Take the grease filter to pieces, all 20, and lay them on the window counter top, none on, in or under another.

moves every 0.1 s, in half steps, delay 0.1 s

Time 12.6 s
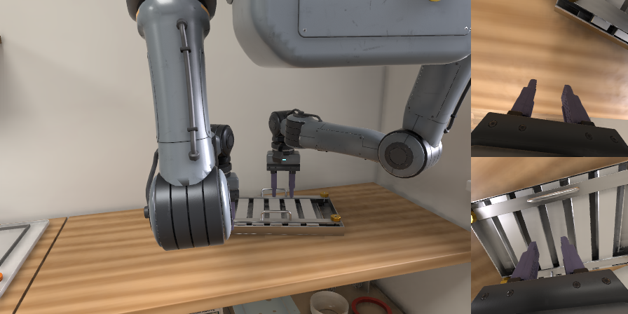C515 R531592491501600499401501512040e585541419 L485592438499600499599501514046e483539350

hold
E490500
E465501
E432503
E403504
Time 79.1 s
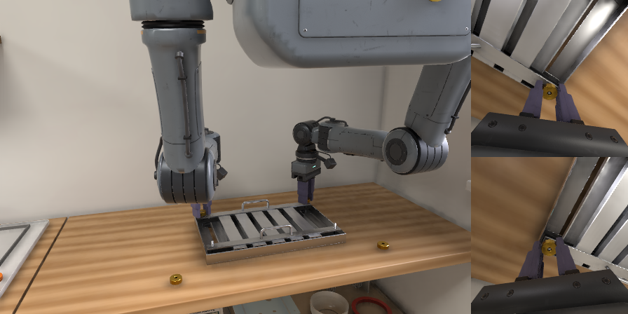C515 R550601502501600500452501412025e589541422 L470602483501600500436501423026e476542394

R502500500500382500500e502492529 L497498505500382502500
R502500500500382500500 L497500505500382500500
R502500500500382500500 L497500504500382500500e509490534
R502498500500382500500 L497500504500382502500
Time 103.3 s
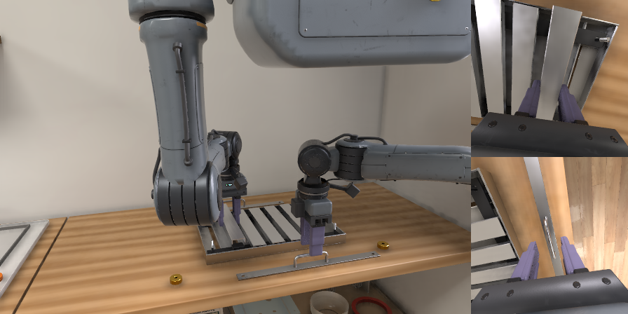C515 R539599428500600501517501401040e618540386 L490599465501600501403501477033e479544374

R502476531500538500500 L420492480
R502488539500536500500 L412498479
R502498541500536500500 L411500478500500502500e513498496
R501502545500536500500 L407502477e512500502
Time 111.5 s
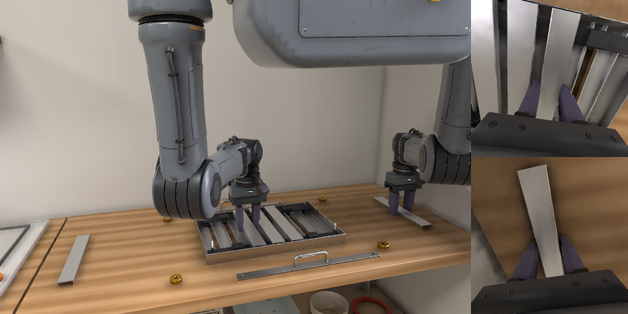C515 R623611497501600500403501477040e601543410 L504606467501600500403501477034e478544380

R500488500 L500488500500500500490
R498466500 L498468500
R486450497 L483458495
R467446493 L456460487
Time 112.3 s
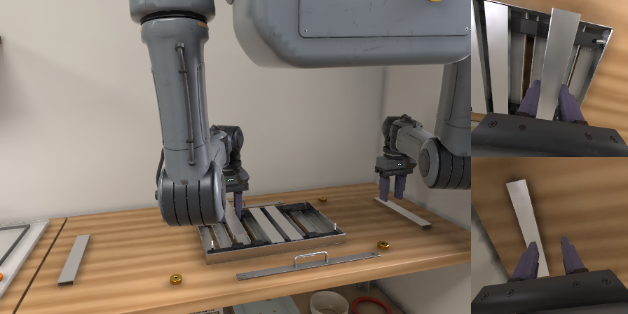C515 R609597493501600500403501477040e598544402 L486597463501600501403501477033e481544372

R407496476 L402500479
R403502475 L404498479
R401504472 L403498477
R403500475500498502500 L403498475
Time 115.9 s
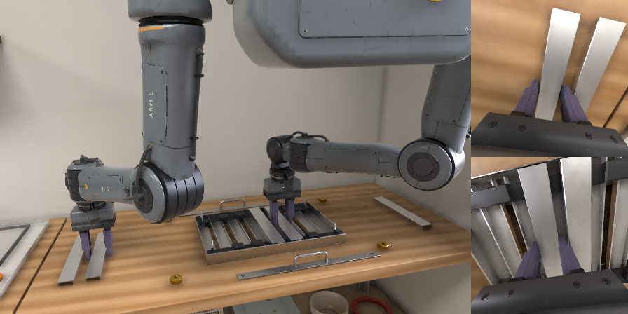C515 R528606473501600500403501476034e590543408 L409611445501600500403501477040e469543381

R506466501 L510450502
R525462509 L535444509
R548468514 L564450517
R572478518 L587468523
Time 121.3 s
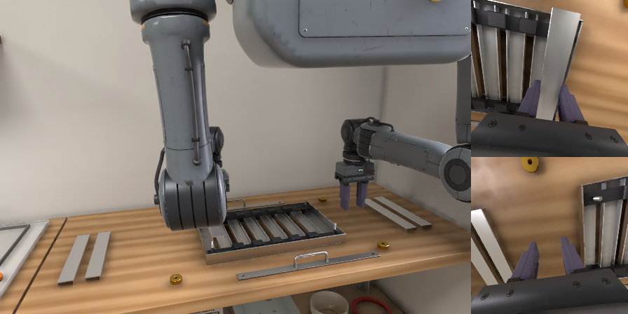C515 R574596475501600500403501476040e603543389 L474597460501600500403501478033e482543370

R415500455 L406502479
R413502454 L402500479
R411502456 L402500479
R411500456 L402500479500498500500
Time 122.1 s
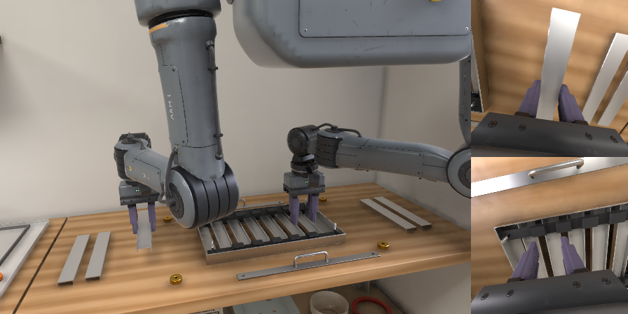C515 R535597455501600500403501476040e604544398 L432599451502600501403502477033e481544378

R427498465 L447536488
R448498473 L477536493
R476498487 L495524497
R493500495
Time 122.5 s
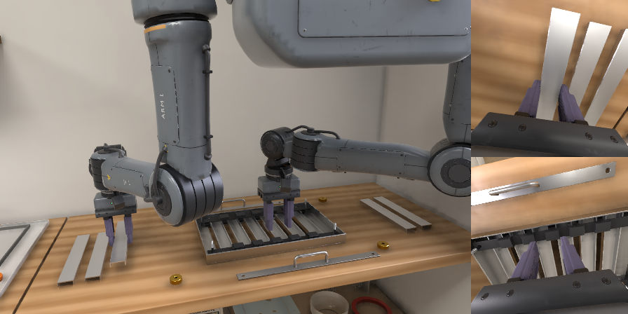C515 R521596449501600500403501476040e599544402 L422606449501600500403501477033e476544378

R498500500
R500500500 L500500500
R500502500 L500502500
R504516501 L500508500
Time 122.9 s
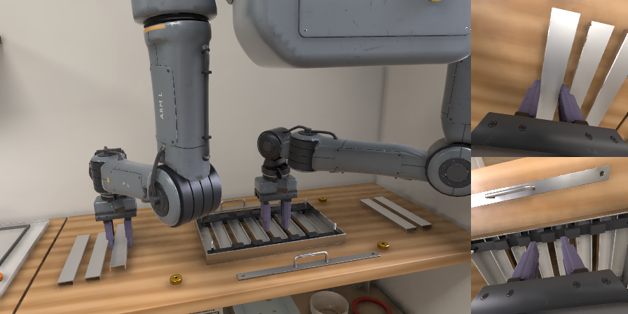C515 R521596448501600500403501476040e598544402 L422607449501600501403501477033e476544378

R506530501 L498514500
R502534498 L498518500
R499534496 L498518500
R500526498 L498514498
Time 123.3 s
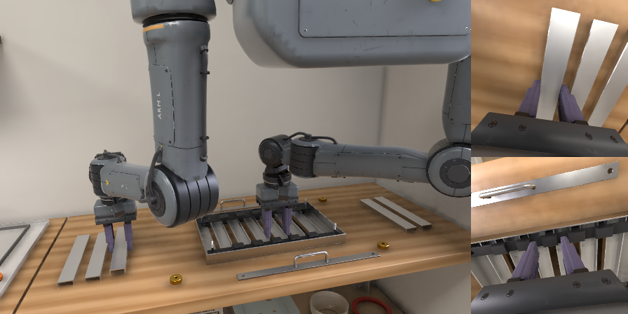C515 R521603448501600500403501476040e598544401 L422610449501600500403501477033e475544377

R502520500 L500508500
L500504500
hold
R500500500500500500485 L500504500500500500515
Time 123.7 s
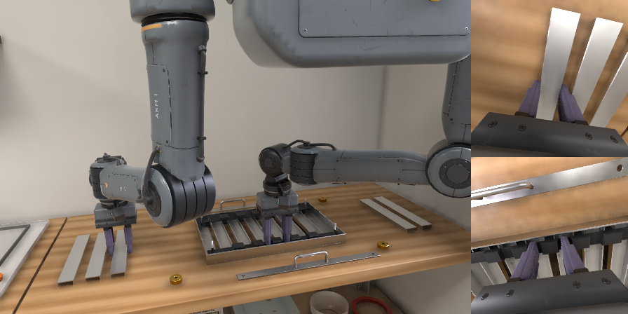C515 R521606448501600500403501476040e598544400 L421611449501600500403501477033e474544377

L500504500500500500507
hold
hold
hold
hold
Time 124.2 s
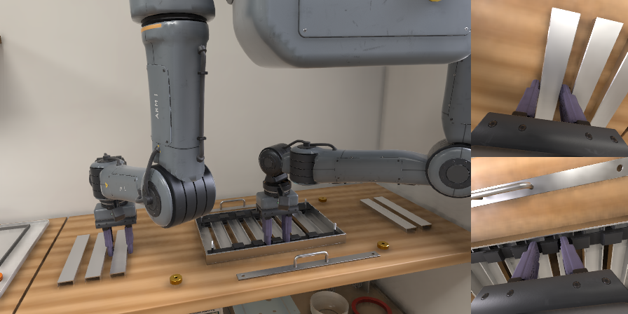C515 R521606448501600500403501476032e598544400 L421611449501600500403501477040e474544377

R500498500500500500494 L502496500
R500490500 L504474499
R502480500 L508450502
R502472500 L529444516
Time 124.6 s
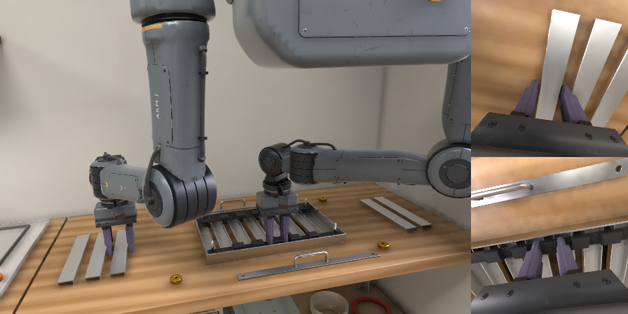C515 R521605448501600500403501476028e598544400 L422608448501600501403501477040e477544378

R502466498 L553450529
R504464499 L578466538e522498504
R505470497 L591480543
R512482490 L599492544
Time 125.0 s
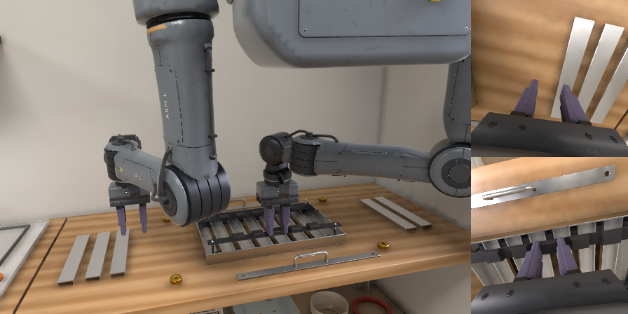C515 R522597448501600500403500476028e600544401 L435598455500600501403501477040e481544378

R517490485 L601500544
R529494479 L599502548
R540496475 L598500552
R544498474 L598500552
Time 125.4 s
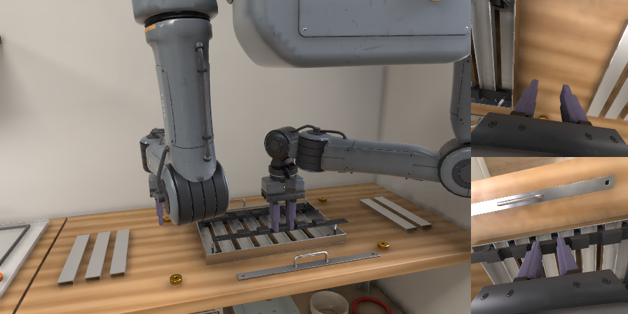C515 R527595444501600500403501476028e606543398 L457597466500600500403500477040e480544379

R542502474 L596500552
R533506480 L594500549
R521512488 L596502550
R512520492 L596502552
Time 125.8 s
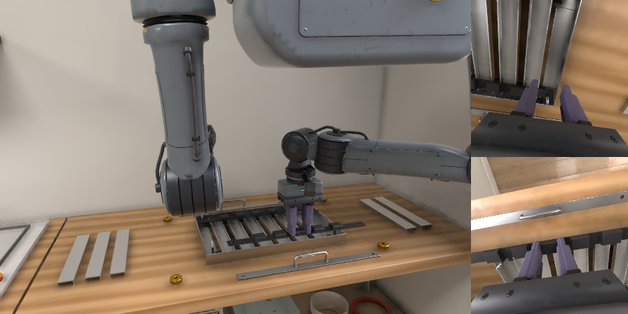C515 R535596439501600500403501476028e614542394 L479598477500600500403500477040e479543388

R507528495 L596500552
R501530496 L598498550
R498530498 L597498546
R500526502 L578498538
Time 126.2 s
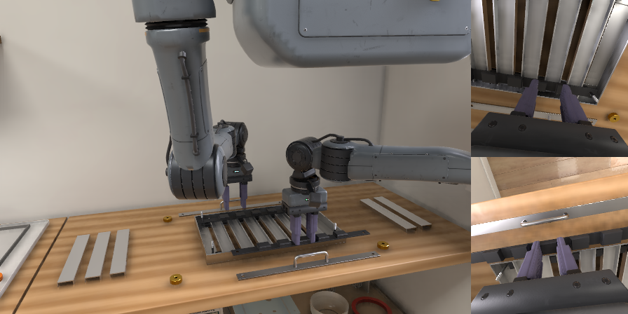C515 R536602438501600500403501476028e614542392 L501598488500600500403500477040e482540401

R502518502 L556498527
R500508500 L530500514
R500502500
L500500500
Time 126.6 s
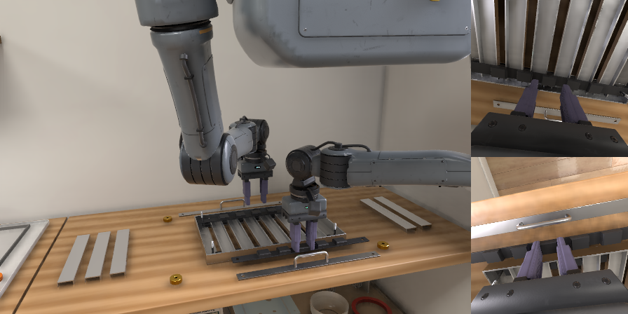C515 R536606438501600500403501476028e613542391 L511598493500600500403501477040e485538406

hold
R500500500 L500502500
R500506500 L498512500
R500514502 L498524500
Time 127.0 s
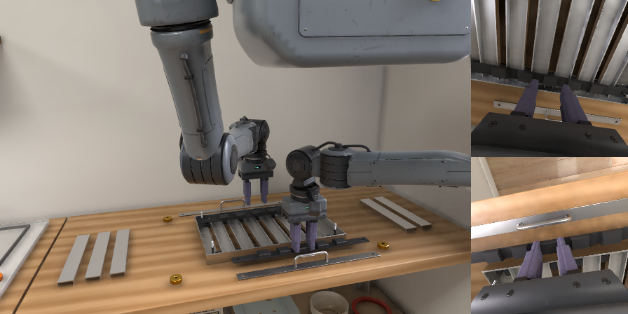C515 R536606438501600500403501476028e613542391 L511599493501600500403501477040e485538405

R500516502 L500530500
R500514500 L500530500
R502512500 L500526500
R502508500 L502518500
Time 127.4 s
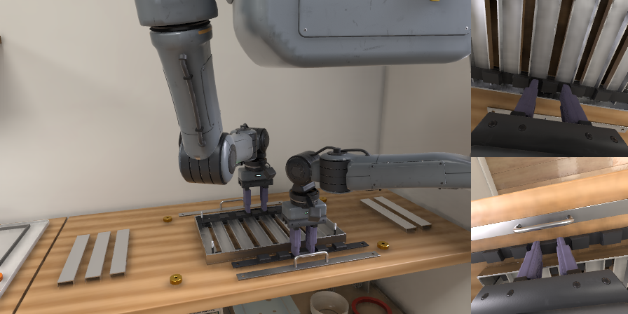C515 R536610438501600500403501476028e612542391 L511605493501600500403501477040e484538406

R500504500 L502510500
R500502500
hold
R500500500500502500515 L500500500500500500485
R500500500500500500512
R500500500500500500500
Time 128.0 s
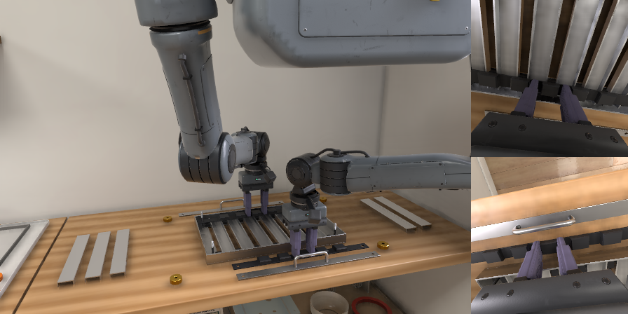C515 R536610438501600500403501477028e612542391 L511607493501600500403501477040e484538407

hold
hold
hold
L500498500500500500494
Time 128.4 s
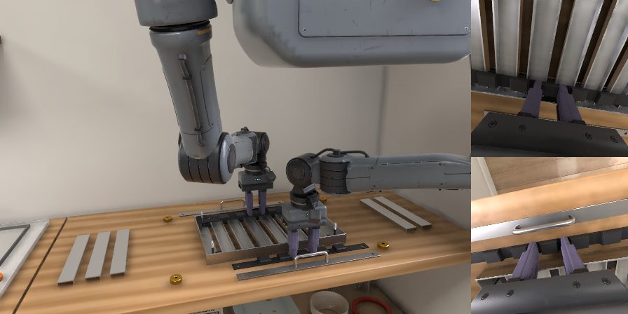C515 R536610438501600500403501477040e612542391 L511607493501600500403501477029e484538407

hold
R500496500 L500496500
R500474500 L502478500
R501450504 L502458500
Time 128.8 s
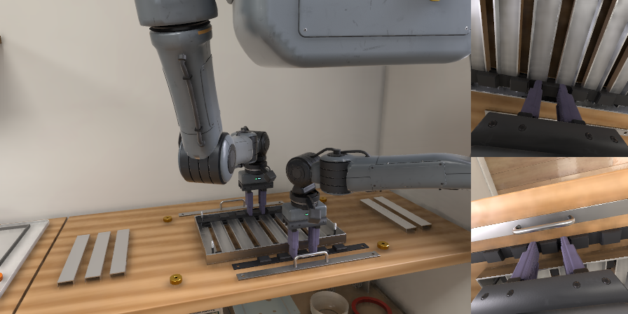C515 R536608438501600500403501477040e613542391 L511604493501600500403501477028e484538406

R504440511 L500452502
R506444522 L493458507
R513466549 L469474520
R517492577 L446490536
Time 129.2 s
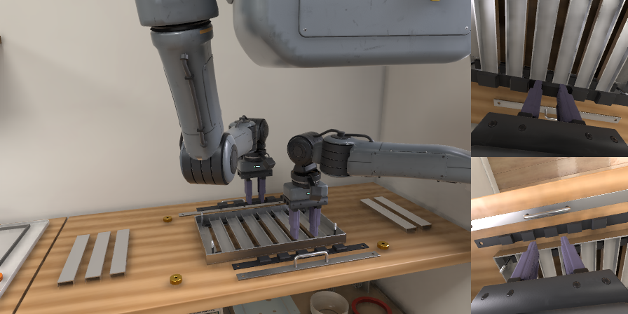C515 R538597444501600500403501477040e612542393 L508596494501600500403501477028e484538407

R519504589 L441498541
R522508594 L448506535
R524510594 L465524522
R523508588 L479542512
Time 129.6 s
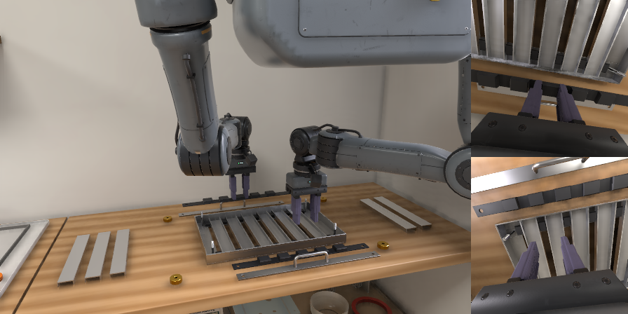C515 R543598465501600499403500477040e602543396 L497598502501600500403501477028e482536413

R520506573 L491548502
R514504554 L498540500
R508502530 L500522498
L500506498
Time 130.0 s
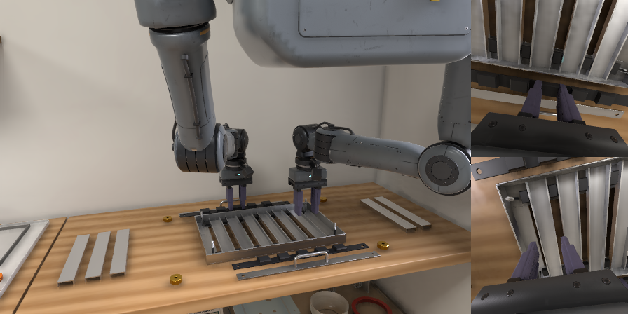C515 R546599477501600499403500477040e597544402 L496606502501600500403501477028e480535414

R500500500
hold
R500502500 L500500500
R500514500 L500506500
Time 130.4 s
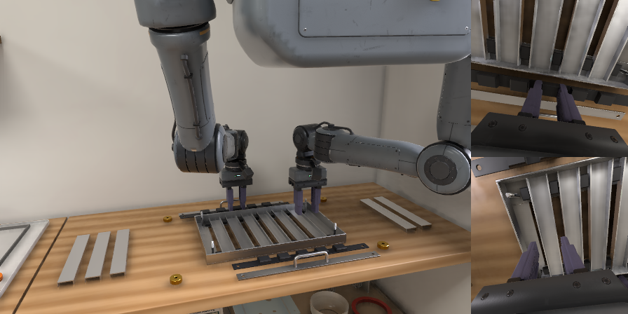C515 R546599477501600500403501477040e597544402 L496607502501600500403501477028e480535414

R500528500 L500512500
R499534504 L500514502
R501534506 L500514502
R502528502 L500510500
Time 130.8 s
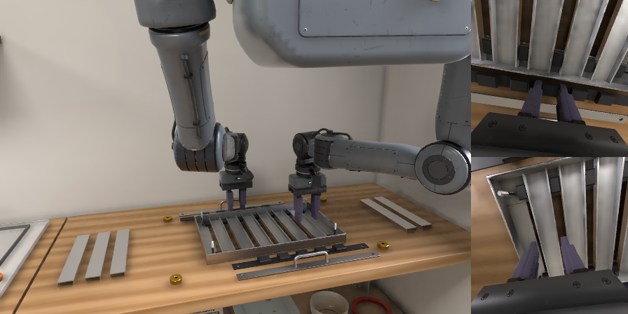C515 R546606478501600499403501477040e596544403 L496610502501600500403501477028e480535415

R500520498 L500506498
R500512498 L498504498
hold
hold
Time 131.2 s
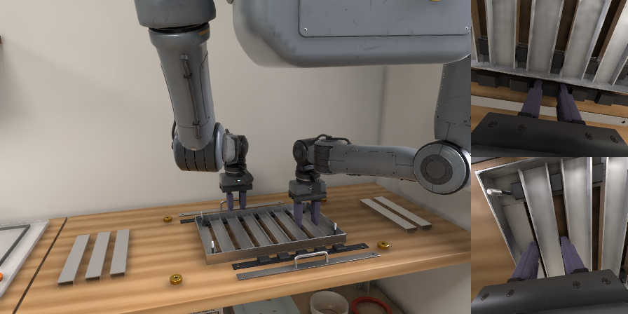C515 R546609478501600500403501477040e596544402 L496611502501600500403501477028e480535415

R500500500500500500488 L500502500500500500515
L500502500500500500512
hold
hold
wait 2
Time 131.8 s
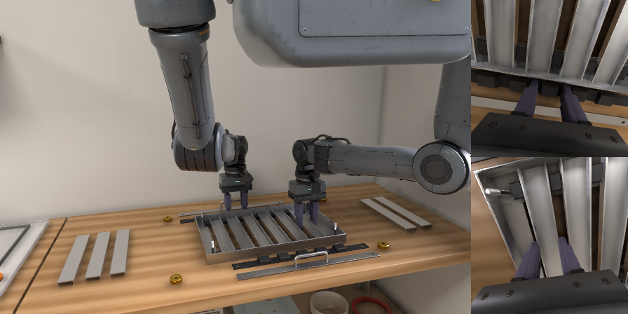C515 R546609478501600500403501477033e596544402 L496611502501600500403501477040e480535415

R500494500500500500491 L502496500
R500470500 L500478502
R500446502 L500458502
R509440504 L498446498
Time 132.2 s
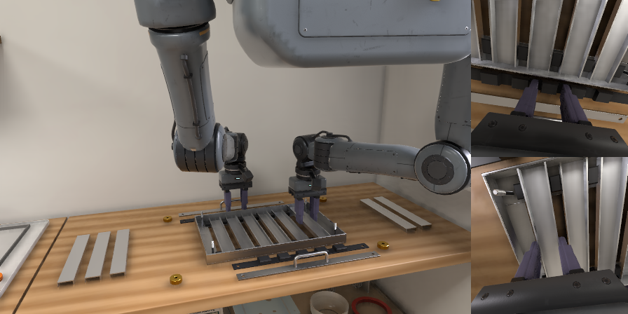C515 R546603478501600500403501477033e597544402 L496606502501600501403501477040e480535414

R527448507 L496444489
R560468516 L492462470
R591488524 L487484451
R608498523 L485500432
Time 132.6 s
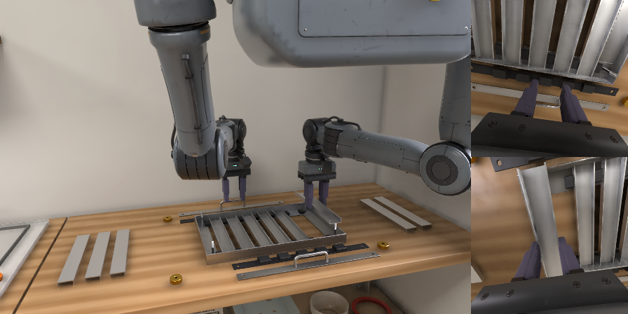C515 R559595481500600500403500477033e599544400 L494597496501600501403501477040e480538406

R611502524 L483508421
R607506525 L480512417
R603510526 L480512417
R599516526 L477512418
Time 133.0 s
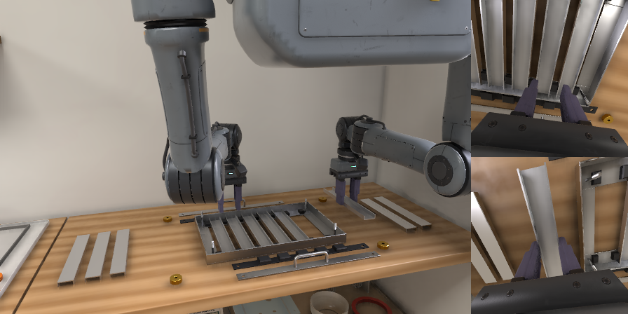C515 R583597487500600499403500477033e598544397 L490599478501600501403501477040e479543388

R592524520 L479512422
R563536512 L482508437
R531540506 L489504455
R511526504 L496500479
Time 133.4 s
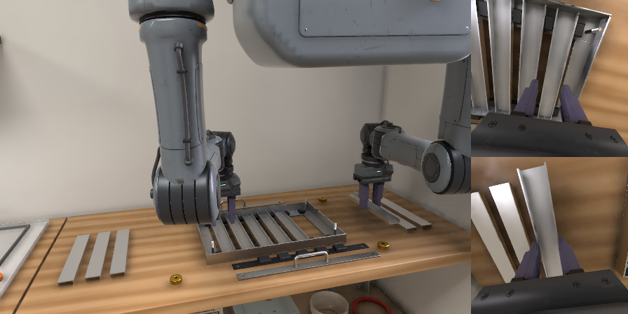C515 R597604489500600499403500477033e597544399 L486601464501600501403501477040e478544373

R504508503 L499500494
hold
hold
R498508500 L500514502
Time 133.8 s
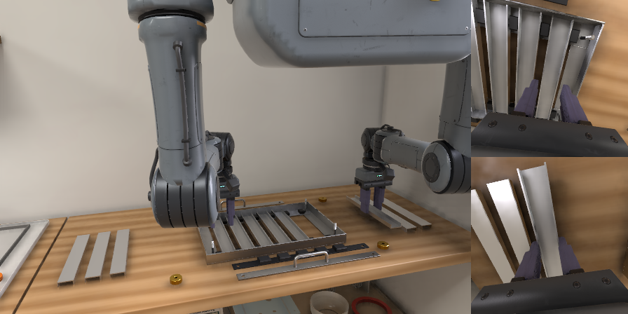C515 R597605490501600500403501477033e597544399 L486601463501600500403501477040e478544373

R498516502 L500526502
R500520502 L498532502
R500520502 L500532502
R500516500 L500524500
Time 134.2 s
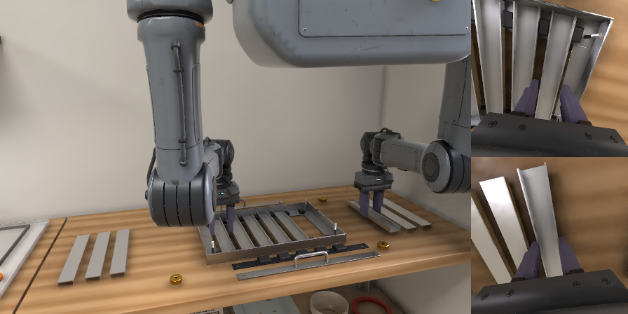C515 R597609490501600500403501477033e597544400 L486607464501600500403501477040e476544374

R500510500 L500516500
hold
R502502500 L500502500
R502502500500500500515 L500500500500500500488
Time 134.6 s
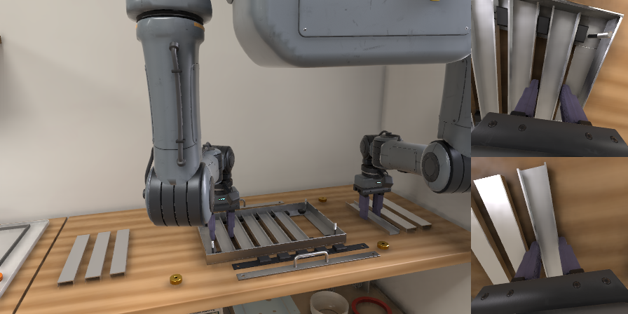C515 R597610490501600500403501477033e598544400 L486610464501600500403501477040e476544374

R500502500500500500507
hold
hold
hold
hold
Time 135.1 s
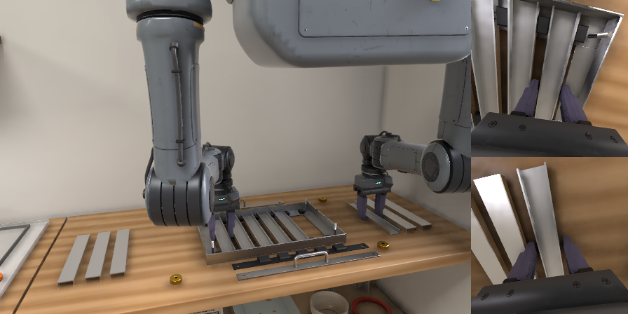C515 R597611490501600500403501477040e598544400 L486610464501600500403501477040e476544374

hold
hold
R500496498 L500496500500500500491
R498476498 L500472500
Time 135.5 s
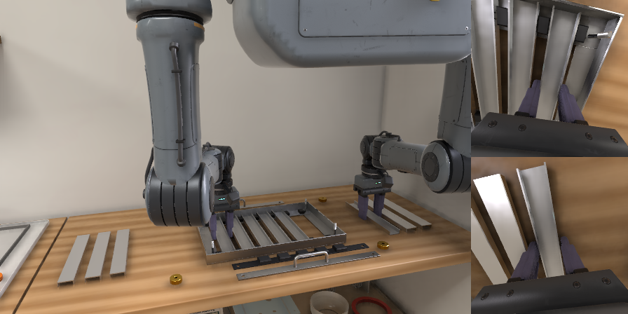C515 R597611490501600500403501477040e598544400 L486610464501600500403501477033e476544374

R491458496 L498446498
R462456497 L488440498
R431466490 L470450496e527500497
R406478481 L437472488500500500500e524500492
